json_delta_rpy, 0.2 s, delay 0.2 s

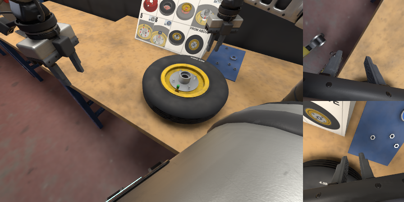R 393 -536 100, 0 0 -100, -52 -85 0, 24. L 466 10 152, 0 0 -100, 65 -76 0, 50. Base. Head -32 54. Camera 102 -39 408, 50 -31 -81, -53 -85 0

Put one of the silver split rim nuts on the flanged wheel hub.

{"right": {"position": {"x": -4.8, "y": -17.9, "z": -6.7}, "rotation": {"roll": -0.5, "pitch": 0.0, "yaw": 4.6}}}
